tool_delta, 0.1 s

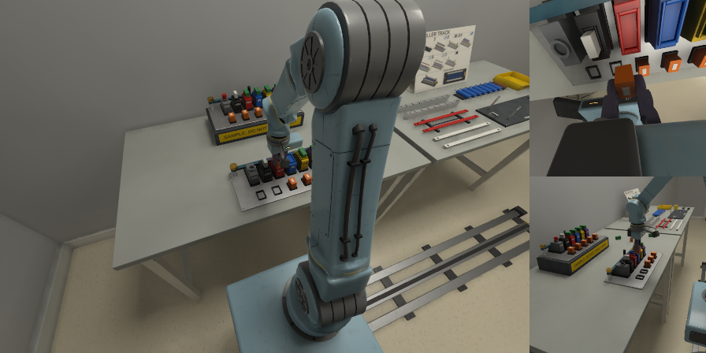R 39 494 483, 0 100 1, 93 0 37, 21. Base. Head -20 50. Camera 616, 0 77 64, 100 0 0

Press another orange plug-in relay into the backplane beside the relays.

R467483520500499502479
